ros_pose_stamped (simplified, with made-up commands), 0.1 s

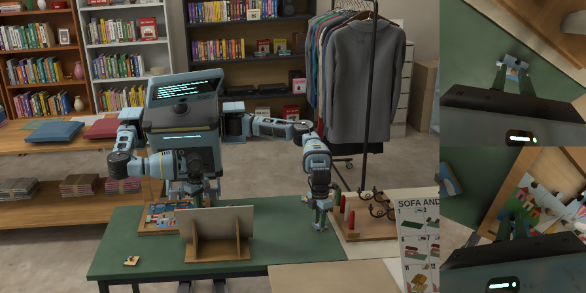R 384 68 40, -1 0 -100, 75 -66 -1, 11. L 532 563 22, 0 1 -100, 93 36 1, 26. Base. Camera 1976 233 962, -93 -3 -38, -1 100 -6
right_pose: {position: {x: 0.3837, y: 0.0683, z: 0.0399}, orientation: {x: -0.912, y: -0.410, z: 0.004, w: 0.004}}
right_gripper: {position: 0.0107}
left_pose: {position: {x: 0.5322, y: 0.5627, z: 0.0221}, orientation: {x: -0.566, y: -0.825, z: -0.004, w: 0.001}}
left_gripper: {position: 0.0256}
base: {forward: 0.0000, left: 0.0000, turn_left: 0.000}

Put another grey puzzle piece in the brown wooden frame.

right_pose: {position: {x: 0.3837, y: 0.0684, z: 0.0389}, orientation: {x: -0.914, y: -0.406, z: 0.005, w: 0.000}}
right_gripper: {position: 0.0257}
left_pose: {position: {x: 0.5319, y: 0.5636, z: 0.0211}, orientation: {x: -0.566, y: -0.825, z: -0.004, w: 0.001}}
left_gripper: {position: 0.0000}
base: {forward: -0.0001, left: 0.0002, turn_left: 0.000}
